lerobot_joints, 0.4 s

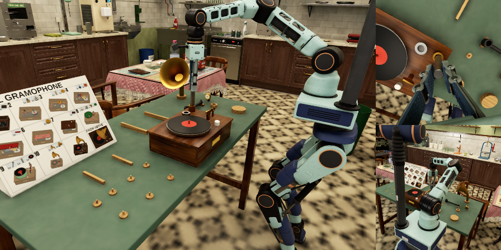R joints 9 57 72 81 -54 81 21, 520 284 213, 0 0 -100, 68 -74 0, 19. Torso joints 349. Base. Camera -4 1244 530, 45 -79 -42, -86 -50 3
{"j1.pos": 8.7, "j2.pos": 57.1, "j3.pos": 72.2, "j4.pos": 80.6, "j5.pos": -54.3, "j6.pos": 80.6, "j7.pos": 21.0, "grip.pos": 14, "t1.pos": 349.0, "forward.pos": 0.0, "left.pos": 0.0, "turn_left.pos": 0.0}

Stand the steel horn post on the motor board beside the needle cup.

{"j1.pos": 9.0, "j2.pos": 57.2, "j3.pos": 72.3, "j4.pos": 81.1, "j5.pos": -54.5, "j6.pos": 80.3, "j7.pos": 19.5, "grip.pos": 8, "t1.pos": 348.8, "forward.pos": -0.1, "left.pos": 0.1, "turn_left.pos": 0.0}
